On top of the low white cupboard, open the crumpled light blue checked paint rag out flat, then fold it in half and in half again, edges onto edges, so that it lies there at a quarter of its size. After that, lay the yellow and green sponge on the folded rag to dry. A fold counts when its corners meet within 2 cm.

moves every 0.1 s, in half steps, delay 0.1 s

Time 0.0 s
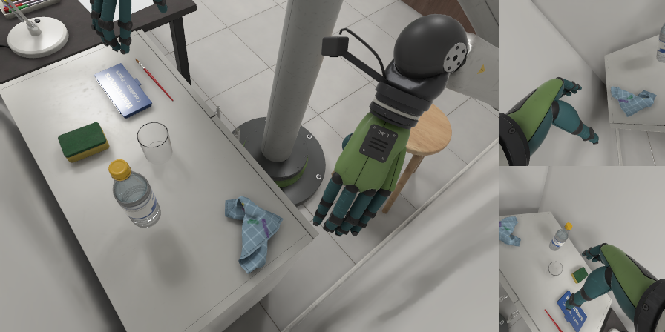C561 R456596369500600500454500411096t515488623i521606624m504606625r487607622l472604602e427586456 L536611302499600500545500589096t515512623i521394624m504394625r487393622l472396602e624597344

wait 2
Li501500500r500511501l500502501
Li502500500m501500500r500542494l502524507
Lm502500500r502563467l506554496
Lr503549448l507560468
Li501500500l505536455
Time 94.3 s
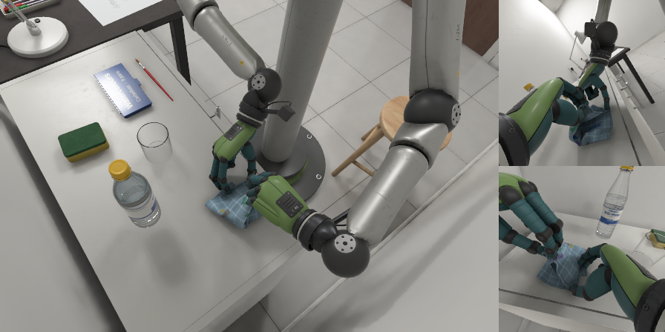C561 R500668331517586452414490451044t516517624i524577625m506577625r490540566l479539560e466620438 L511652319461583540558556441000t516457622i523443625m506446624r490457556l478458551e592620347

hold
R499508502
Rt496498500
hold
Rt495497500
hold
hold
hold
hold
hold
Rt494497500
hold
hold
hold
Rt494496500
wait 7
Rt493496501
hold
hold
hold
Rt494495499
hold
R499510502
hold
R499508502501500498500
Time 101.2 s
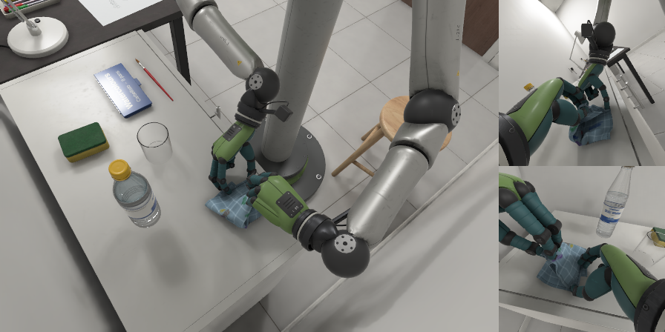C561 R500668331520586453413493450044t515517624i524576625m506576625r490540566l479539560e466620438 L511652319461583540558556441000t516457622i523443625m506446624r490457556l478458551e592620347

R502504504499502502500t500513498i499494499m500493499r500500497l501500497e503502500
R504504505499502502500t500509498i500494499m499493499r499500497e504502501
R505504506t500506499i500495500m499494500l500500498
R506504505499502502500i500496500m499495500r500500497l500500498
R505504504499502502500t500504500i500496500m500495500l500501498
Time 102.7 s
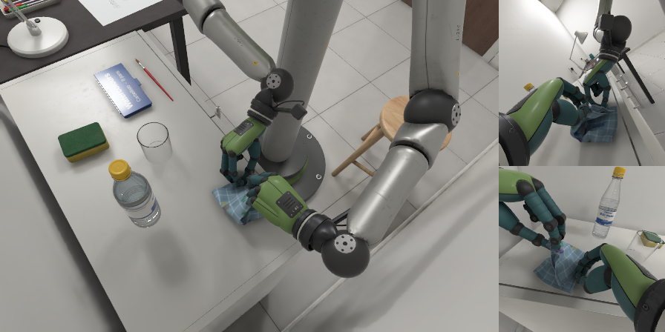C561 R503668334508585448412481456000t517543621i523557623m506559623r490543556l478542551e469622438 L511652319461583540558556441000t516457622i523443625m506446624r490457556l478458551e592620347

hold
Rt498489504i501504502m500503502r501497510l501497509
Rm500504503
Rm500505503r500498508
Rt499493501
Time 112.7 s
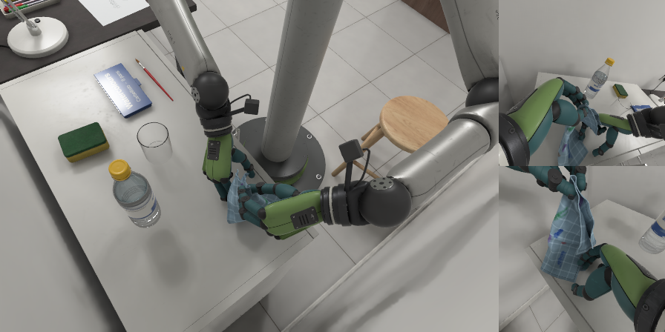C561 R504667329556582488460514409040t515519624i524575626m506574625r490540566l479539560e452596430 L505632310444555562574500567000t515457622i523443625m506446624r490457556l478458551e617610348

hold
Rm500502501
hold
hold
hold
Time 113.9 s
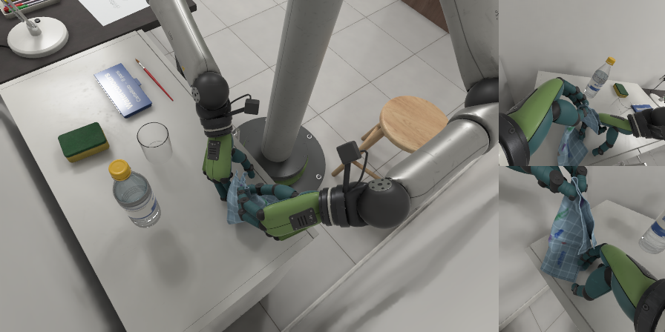C561 R504667329556582488460514409041t515519624i524575626m507574625r490540566l479539560e452598431 L504633309445555563574496567000t515457622i523443625m506446624r490457556l478458551e615610347

R515506514 L471524465518500476500
R513506515 L473524464516498477500
R513506515m499499501 L473524464516498477500
R512506514 L473524464516500477500
R513508513m499498501 L471524465517500478500
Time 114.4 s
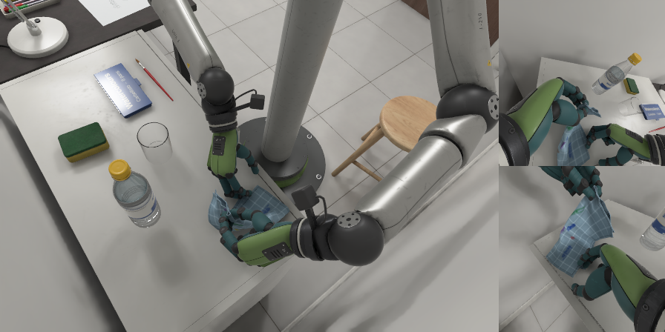C561 R507667332556582487460513409042t515519624i524575626m506578625r490540566l479539560e451600433 L497640300456554572570471565000t515457622i523443625m506446624r490457556l478458551e597608339

R510508513m499498501 L473524469516500479500
R510508513m499497501 L478522473512500481500
R509508512 L483516479507500488500
R508508509 L488514483503500492500
R507508508m499498500 L490514487
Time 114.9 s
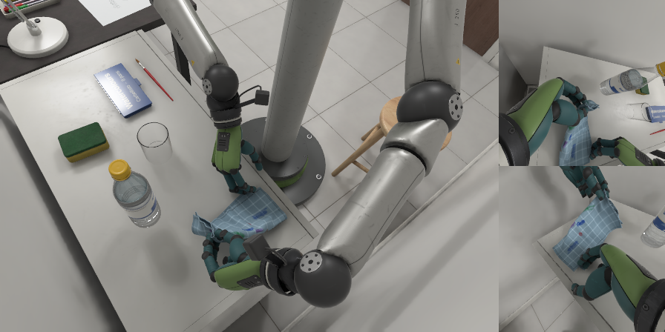C561 R509666334556582487460513409041t515519624i524575626m506575626r490540566l479539560e450602434 L490645292466551579564451559000t515457622i523443625m506446624r490457556l478458551e576603335

L490514487502500497500
R505508506m500498500 L490516487502500497500
L491512488501500496500
L495508494
hold
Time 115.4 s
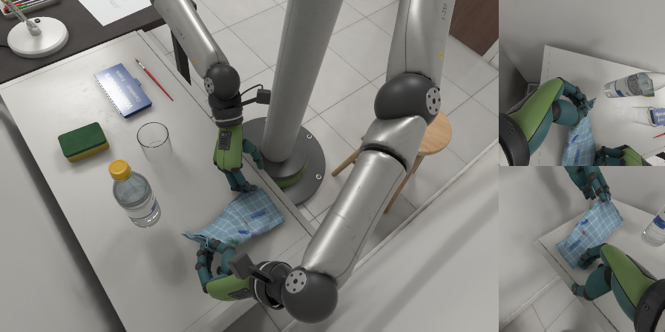C561 R509667335556582487460513409041t515519624i524575626m507574625r490540566l479539560e450602435 L488649289467550580562448558000t515457622i523444625m506446624r490457556l478458551e565599334

hold
Rm499498500
R503506502
hold
Rm499499501
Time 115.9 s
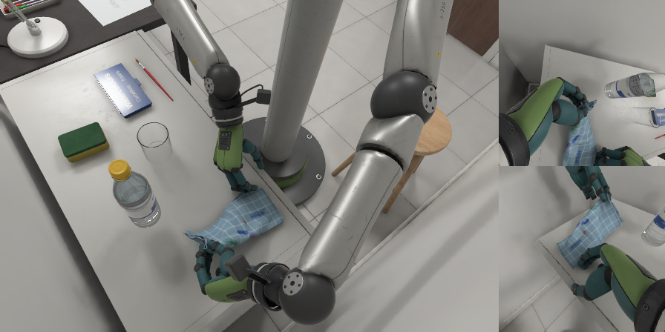C561 R510667335556582487460513409040t515519624i524575626m506573625r490540566l479539560e450602435 L488649289468551580562447558000t515457622i523444625m506446624r490457556l478458551e563598334

hold
Rm499500501
hold
hold
hold
Rm499501500
hold
hold
hold
Rm499501501
hold
hold
hold
hold
Rm500501501
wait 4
Rm499502502
hold
hold
hold
Rm500502501
hold
hold
Rm500503501
hold
R503504502
R503496502m499503501
R503484502500496503500t500496500i500504500m499507501
R503466500496488512500t500494500i500506500m499509500
R502458497492482519500m500504499
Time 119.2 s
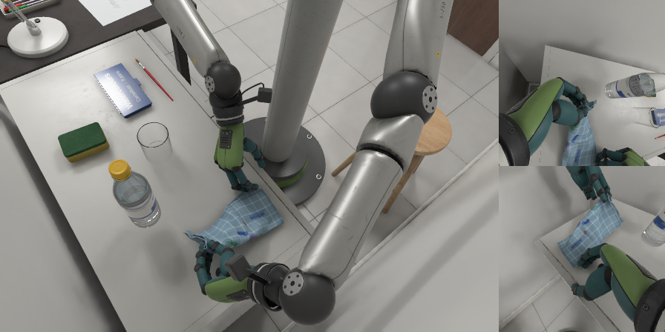C561 R510665336555583488461513409043t515518624i524576626m506578626r490540566l479539560e450601435 L488649289468551580562447558000t515457622i523444625m506446624r490457556l478458551e564598334

R504470495492478524500e496458479
R505486491490476525500m501498499e504466478
R507496491490474525500e509488485
R506498492490476525500e512504491
R506500492490476525500e514510495
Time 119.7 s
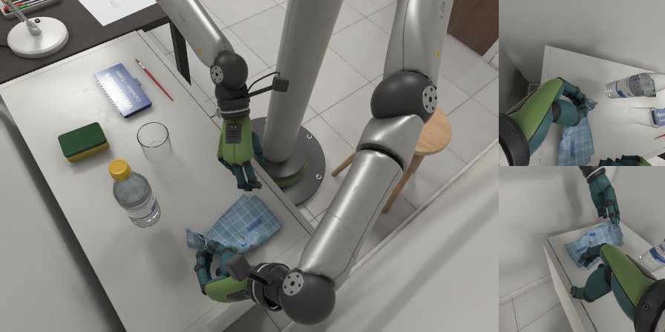C561 R510659334538592491479499402053t515513624i524580626m506581625r490540566l479539560e450594431 L488649289468551580562447558000t515457622i523444625m506446624r490457556l478458551e563598334

R506502489490476525500e515512494
R506502489490476525500e515514494
R506502492490476525500e514514495
R506502492490476525500e514512495
R506502492490476525500e514512495
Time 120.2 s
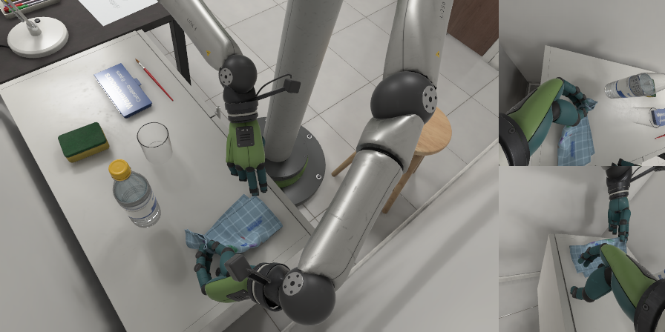C561 R511660332517598489503488401053t515513624i524580626m506581625r490540566l479539560e453597429 L487649289468551580562447558000t515457622i523444625m506446624r490457556l478458551e563598334

R506502492490476525500e514514498
R506502492490476525500e514514498
R506502492490476525500e514514498
R506502492489476527500e514514498
R506504492490476525500e513514500
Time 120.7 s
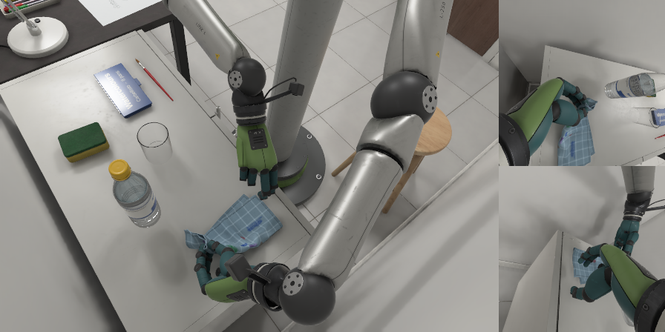C561 R512660329496598482529484406053t515513624i524580626m506581625r490540566l479539560e457600428 L488649289468551580562447558000t515457622i523444625m506446624r490457556l478458551e564598334

R506504492490476525500e513512500
R505504494490476525500e512512501
R505502494490474525500e512514501
R506502492490476525500e512514501
R506504492489476524500e512512501
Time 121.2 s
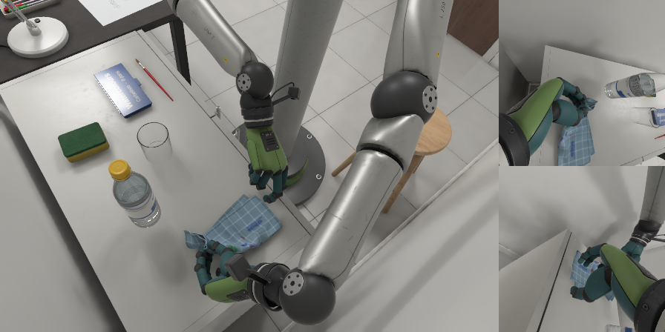C561 R513661327478593471554487417053t515513624i524580626m506581625r490540566l479539560e460603428 L488649289468551580562447558000t515457622i523444625m506446624r490457556l478458551e564598334

R505504494490476525500e509512502
R502504494492478524500e509510502
R502502497495488514500
hold
hold
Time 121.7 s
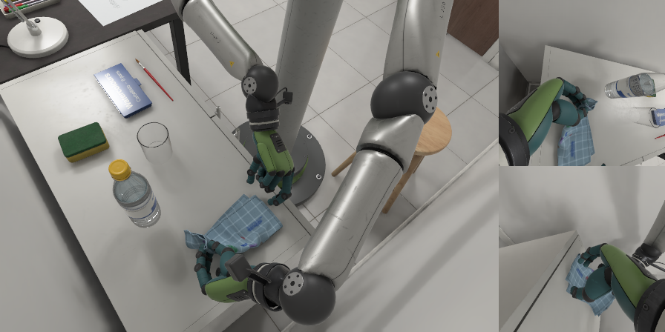C561 R513661325467585459570493429053t515513624i524580626m506581625r490540566l479539560e463606428 L488649289468551580562447558000t515457622i523444625m506446624r490457556l478458551e564598334

R490510490500486500500e498496499
R482518478500474500500e498490493
R480522477500474500500e503492492
R488522483500482500500e509500495
R495524491498490499500e511508499
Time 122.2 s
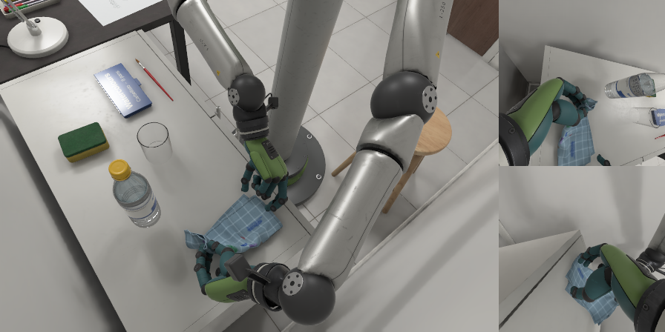C561 R511665321472585455580494440053t515513624i524581626m506581625r490540566l479539560e463605427 L487649289468551580562447558000t515457622i523444625m506446624r490457556l478458551e564598334

R498522496
R500514500
R499508502t501500500
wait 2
R496508502t501503500i500499500m500499500
R495508504t502509500i500496500m500496500r500501498l500501498
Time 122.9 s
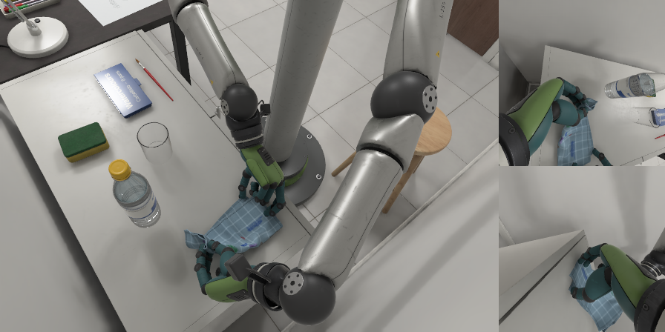C561 R510668320475584452582493444053t514513624i523580625m506581625r490540566l479539560e465606427 L488649289468551580562447558000t515457622i523444625m506446624r490457556l478458551e563598334

R494508505501500498500t502514499i500493499m500494499r500500497l501500497
R494508505t502515498i500491499m500494499r500500497l501500497
R494508505500500500500t502513498i500491499m500494499r500500497l501500497
R494508505500498500500t502509498i500491499m500494499r500500497
R491506505t501506499i500491499m500494499r500500497l500500498
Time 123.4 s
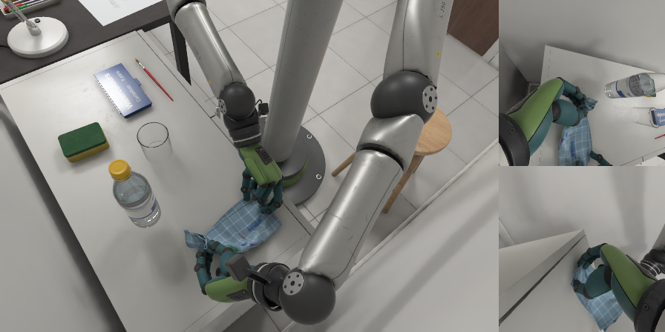C561 R510668320476584452583491444031t515529622i523575625m506573624r490540562l479539556e464606428 L488649289468551580562447558000t515457622i523444625m506446624r490457556l478458551e564598334

R491506505500500500500i500492500r500500497l500500498
R494506505t500503500i500493500m500497500l500501498
R494506505501500498500t500501501r500501497l500501498e498510509
Rt500498501i501496499m500499501l500501498
Rt499497501i501498500r500501499l500501499
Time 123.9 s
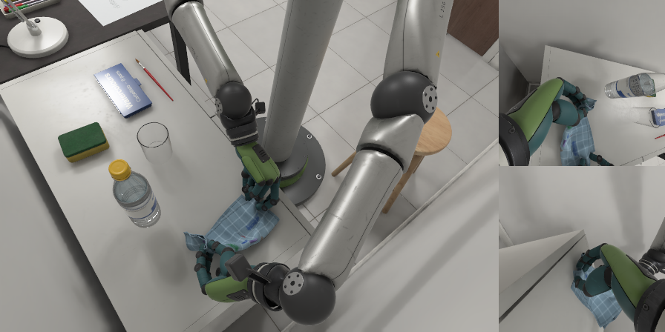C561 R509668321478584451583489445017t516535622i522567625m506567623r490540558l479540553e462607429 L488649289468551580562447558000t515457622i523444625m506446624r490457556l478458551e563598334

Rt499496501m500500501r500502500l500501500
Rt499496501r500501502l500500502
R496508502r500500503
Rt500498501i501499500r500499503l501499503
hold
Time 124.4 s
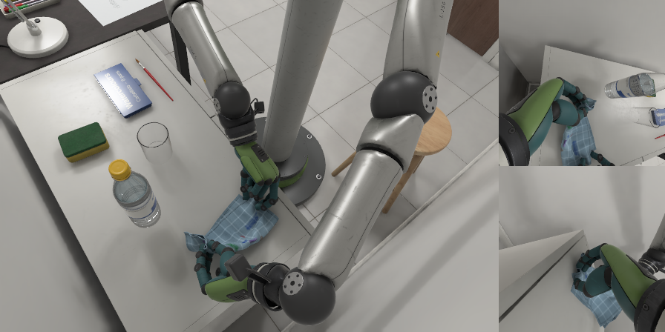C561 R508668321479584451583489445021t515530623i523567625m506567624r490542559l478541553e462608430 L488649289468551580562447558000t515457622i523444625m506446624r490457556l478458551e563598334

R496504502t500497501i501501501m500502501r500500502
R496500502t500492501i501505501m500506501r500499503l500500502
R496492502t500488500i501509500m500509500r500499505l500499504
R499482502t500497500i500503500m500502500r500499503
R499474502502508494500t500497500i500502500m500502500r500500502l500500502 L498506499492502504500
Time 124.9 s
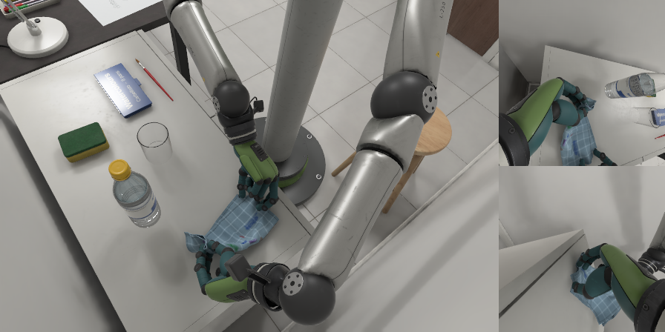C561 R508667322478585451583490445037t515521624i524573626m506574625r491540565l479539558e461607430 L488649289468551580562447558000t515457622i523444625m506446624r490457556l478458551e563598334

R496472505504520485500t500498500i500501500l500500501 L498512496477506510500
R492472507504528478500 L498516493469508514500
R491472508506530476500e492520519 L496518495466508514500
R492478507506530476500e489506511 L495518494467508513500
R492480507506530476500e485494506 L496520495467508513500
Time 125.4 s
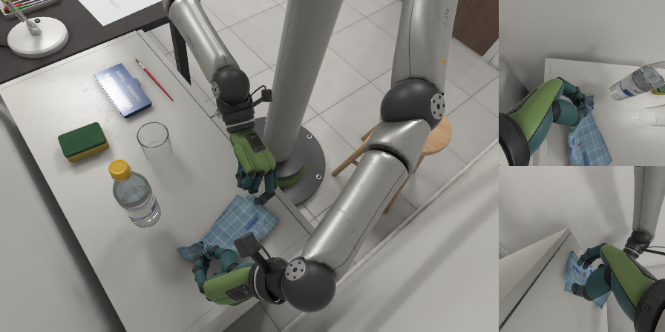C561 R506660323483590459567480429040t515519624i524574626m507574625r491540566l479539560e459610433 L487653287466565568570468564000t515457622i523443625m506446624r490457556l478458551e570603336

R494484505506530476500e488492503 L496520495469508514500
R495488504506530476500e495498504 L496522495469508514500
R496496502507528478500e499504504 L496524495476506512500
R497500500506528476500e502508504 L496530495484504508500
R497500500506530476500e503506502 L498534493488502506500
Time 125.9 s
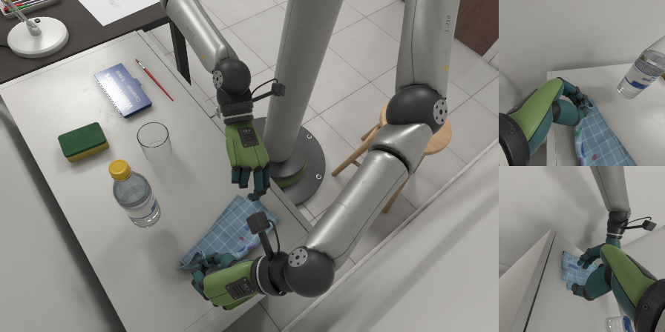C561 R505657325493594467540472412040t515519624i524574626m507574625r491540566l479539560e457610435 L486660285463577552576494564000t515457622i523443625m506446624r490457556l478458551e576609339

R499502502506530476500e500500500 L498532493489502504500
R499502502506528479500e502504501 L498524496493502502500t501496499i499502499m500501500r500501501l500501501
R496502502506528479500e502502501 Lt500507501i500494500m500492501r500501502l500500503
R497502500506530476500e503504502 Lt500518502i500487500m500485501r500503506l501503506
R497502500506530476500e501500498 Lt499520502i501487501m500485501r500502506l501502504
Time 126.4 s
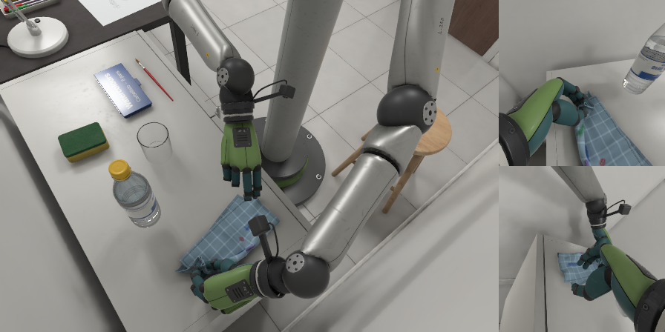C561 R505658325505596472508472404040t515519624i524574626m507574625r491540566l479539560e457611435 L485666283461579548577500563004t516460623i523440625m506441624r490458558l478459553e573611340

R499502502506530476500e503502500
R498500503506530476500e501498498 Lr500500502l500500502
R498502503506530476500e503504500 L504488495t500502500i500499500r500500502
R496502502507528478500e506506499 L509470489r500500502
R499502502507528478500e504500498 L514460485r500500502l500500502
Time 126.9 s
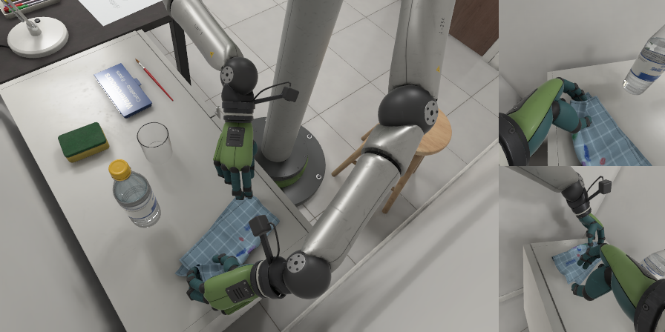C561 R505658326519594473475478406040t515519624i524574626m507574625r491540566l479539560e458611436 L486664283461579548577500563033t515478624i524429626m506429625r490460564l478461558e573611340

R497502500506530476500e501496496 L517458488r500500502
R496502502504530478500e499492494 L522454502
R498502503506530479500e504500498 L530452520
R499502504507530478500e504500498 L537450534l501500500
R500504503506528476500e502498497 L539448538
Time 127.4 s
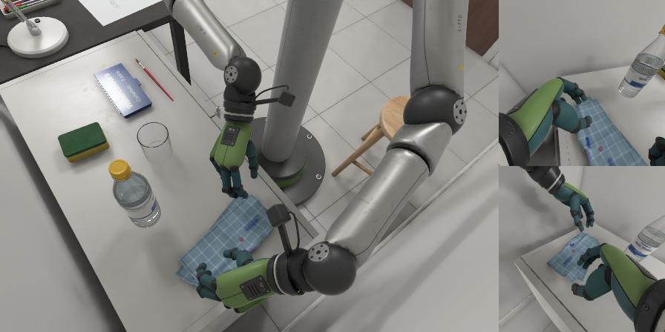C561 R505658326531590471447491416040t515519624i524574626m507574625r491540566l479539560e458611435 L492652284461579547577500563034t515478624i524429625m506429625r490460566l478461559e583609338

R498502503506528476500e506504499 L526462528
R498502503506528476500e507506501 L511484511
R498504503506530476500e502496497
R496504502506530479500e504498495
R499502502504520485500
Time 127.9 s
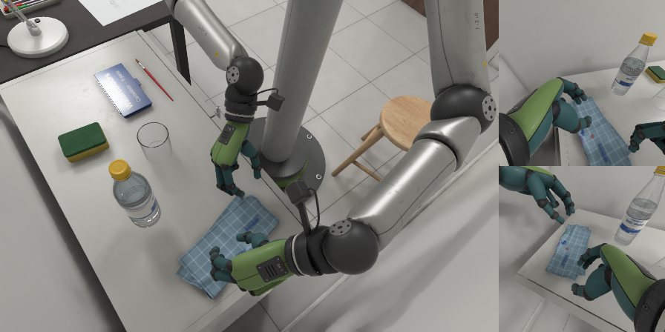C561 R504659327542584465426509434040t515519624i524574626m507574625r491540566l479539560e459611435 L497645288461579548577500563034t515478624i524429625m506429625r490460566l479461559e596608339

hold
hold
R500502500500500500500 L467516510496506492500
R500506500 L437532519493514482500
R500510500 L422538523493518477500
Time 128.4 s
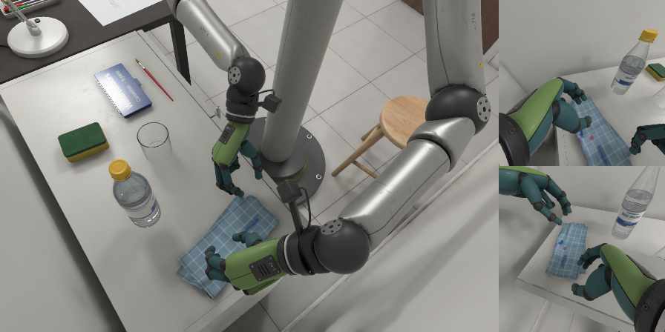C561 R505659327544582463423514438040t515519624i524574626m507574625r491540566l479539560e460612435 L492648290466581548579498561034t515478624i524429625m506429625r490460566l479461559e593608338

R502512501 L428536520493518477500
R502510501 L439536513493514482500
R500510500 L448538508495510486500
R502510501 L464540500496506492500
R502510501 L479538494
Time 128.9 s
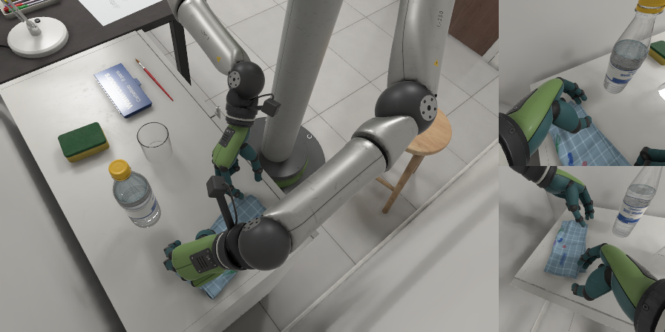C561 R505662327544582463423514438040t515519624i524574626m507574625r491540566l479539560e461613435 L476658294486587547585486550034t515478624i524429625m506429625r490460566l479461559e569606337

L491524493500500500500
R501502498 L495508496
hold
hold
R496508499 L506510502
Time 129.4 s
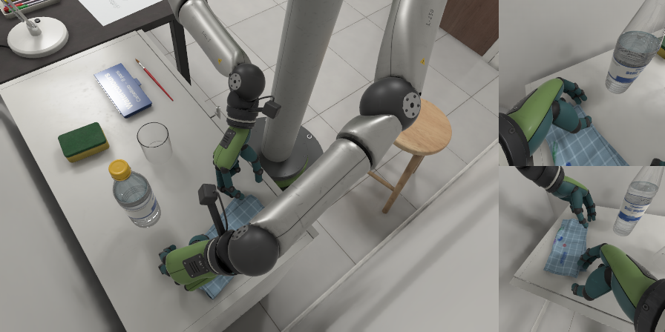C561 R505663327544582463423514438040t515519624i524574626m507574625r491540566l479539560e462614435 L474662293487587547586486550034t515478624i524429625m506429625r490460566l479461559e562606339

R492514497 L510520503
R494520498 L509526502
R498518499 L504522501
R500512500 L502514501
hold
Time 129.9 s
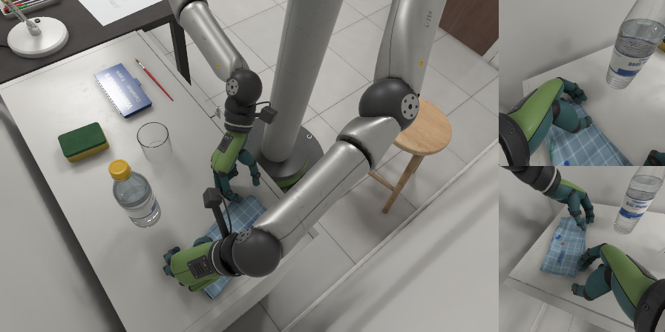C561 R504667327544582463423514438040t515519624i524574626m507574625r491540566l479539560e462615435 L476667293486587546586487550033t515478624i524429625m506430624r490460566l479461559e563607340

R503506502 L500508500
R507504508 L500508497m500498502
R507504511m499501501
R507506511m499501501 L500506497m500496502
R509506512m499501501e496500502 L501506496m500495502
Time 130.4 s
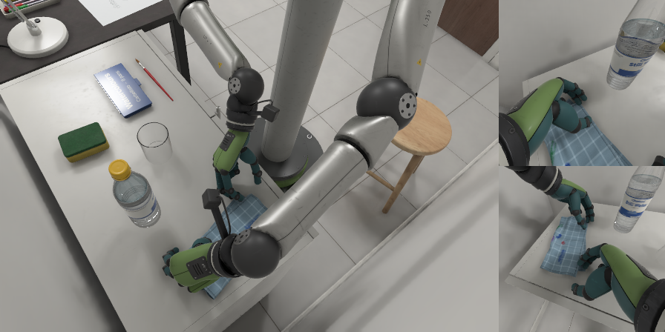C561 R505667328544582463423513438040t515519624i524574626m507574625r491540566l479539560e462616436 L475667292486588546586487550032t515478624i524429625m506432624r490460566l479461559e562607340

R509506512 L499506494m500494502
R505506509 Lm500493503
R504506508 L500506497m500492503
hold
Lm499491503
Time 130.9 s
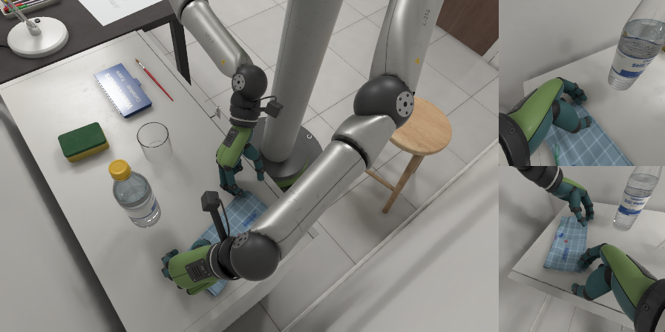C561 R507667330544582463423513438041t515519624i524574626m507575625r491540566l479539560e462616437 L475667291486588546586487550032t515478624i524429625m507432625r490460566l479461559e560606340

R502506501m499500500
Lm499490503
hold
R502506504m499499500 L500510500m500489503
R505508506
R505508509 L502510501m500489503
R505506509 Lm500488503
Rm499500501
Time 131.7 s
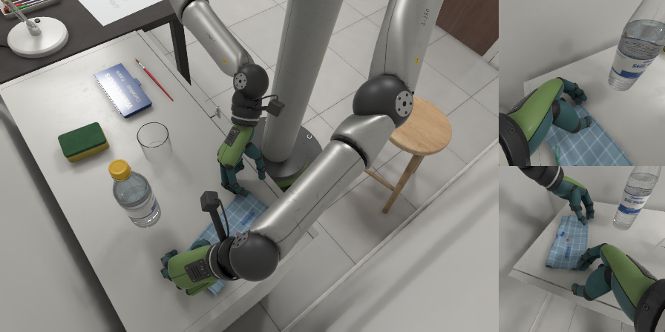C561 R507667331544582463423513438040t515519624i524574626m506574625r491540566l479539560e462617438 L475667291486588546586487550033t515478624i524429625m506430625r490460566l479461559e560606340

hold
Lm499488503
hold
L502508501
R500496500 L502496501
R502482501 L503482502500500497500t500503500i500497500m499486503e520492490
R498470503 L511472506494496495500m500489501
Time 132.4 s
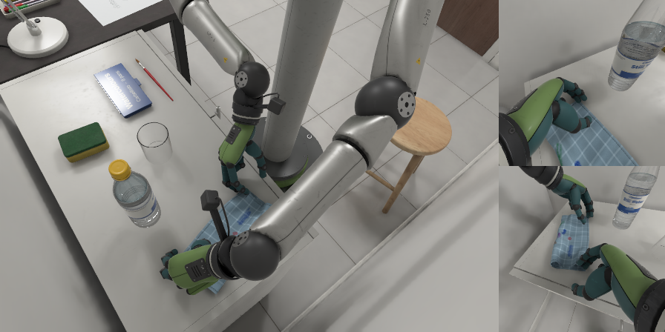C561 R508666332544582463422514438040t515519624i524574626m505575626r491540566l479539560e461617438 L475665292487588546585487550038t515478624i524429625m506421627r490460566l479461559e560606339

R493462509m501500500 L521466509485490493500m500500499
R483456522 L532470517479486491500m501508498
R473452532e457482520 L537476524475486490500m501510498
R464456540e449480526 L542480530473486489500
R458464544 L545486533473484489500
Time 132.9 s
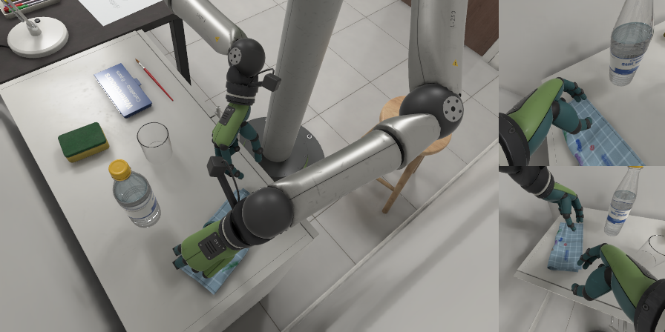C561 R503654337544582463422513438040t515519624i524574626m506575626r491540566l479539560e455614440 L483658295490595528579491561041t515481624i524426625m506424626r490460566l479461559e580606336

R454470546 L546494536476482489500
R450474548 L551502539477482487500
R448474548e450484548 L554506542478480486500
R453476544e456480544 L551508539478482486500
R472486526 L530506523486488492500
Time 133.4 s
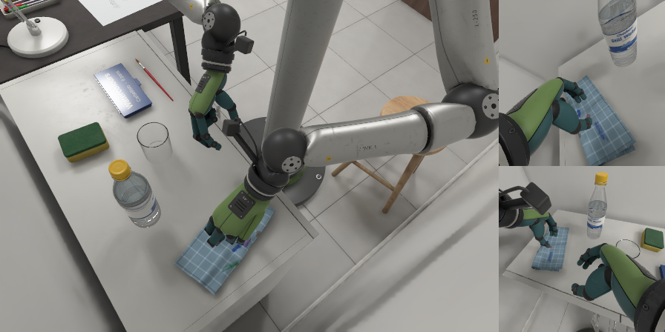C561 R490646350544582463422513438040t515519624i524574626m506575626r491540566l479539560e441610453 L497658304498600504566498575040t515481624i524426625m507425625r490460566l479461559e597605337

R491496508 L511502509
R500500500
hold
L496502499
L492516494
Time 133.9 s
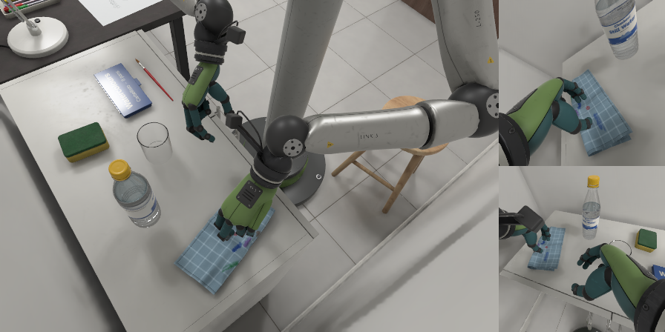C561 R488645352544582463423514438040t515519624i524574626m506575626r491540566l479539560e438609456 L499659306500600500564500577040t515481624i524426625m507425625r490460566l479461559e600605338

L489530491500498500500
L489536491
L492534494500498500500
L496528495
L498524499
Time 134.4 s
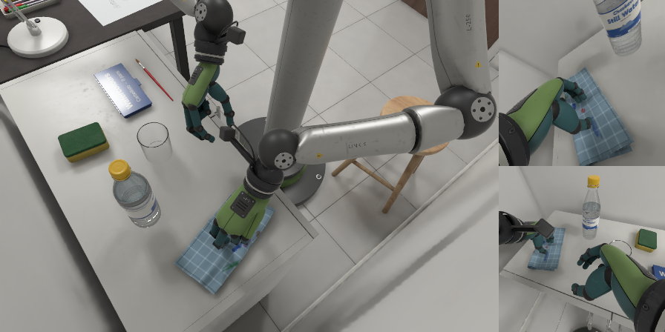C561 R488645352544582463422514438040t515519624i524574626m506575626r491540566l479539560e438609456 L497666304500600501563499578040t515481624i524426625m507425625r490460566l479461559e597608339

L500514500
hold
Li500499500
R500500500
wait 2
L511506519501506498500i500498500m499500500
L519506535501512498500t501500500
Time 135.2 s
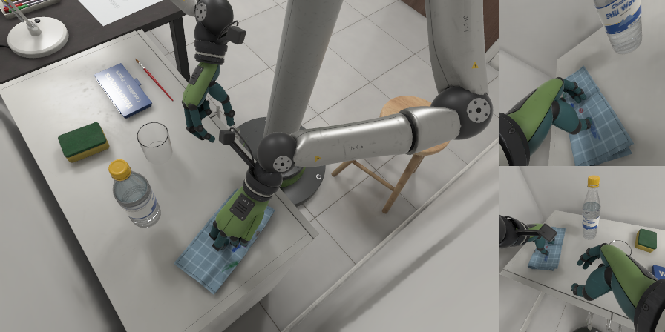C561 R488645352544582463422514438040t515519624i524574626m506575626r491540566l479539560e438609456 L497668304500600500563500578040t515481624i524426625m507426625r490460566l479461559e596610340

L524506544501514498500
L524506544501512498500
L525506542501512498500i501501501m500500501
L524506541501514498500
L524506544501514498500
